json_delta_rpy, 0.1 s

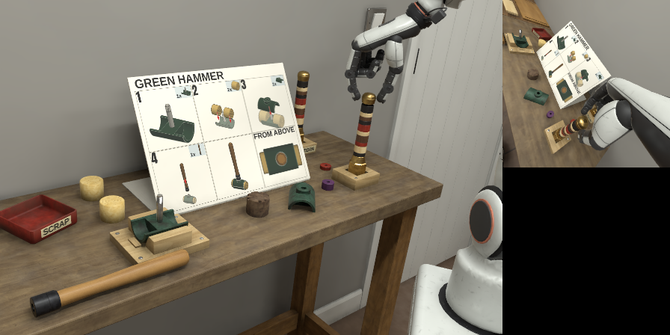R 371 -379 231, 0 0 -100, 100 3 0, 21, tips 14 36 177, 28 92 178, 9 63 99, -14 58 89, -30 57 80. Base. Camera 242 878 561, 28 -87 -41, -94 -34 7

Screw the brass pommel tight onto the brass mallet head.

{"arm": {"grip": 0.05, "thumb": {"thumb_x": -2.7, "thumb_y": 3.0, "thumb_z": 0.2}, "index": {"index_x": 2.5, "index_y": -3.3, "index_z": 0.2}}}
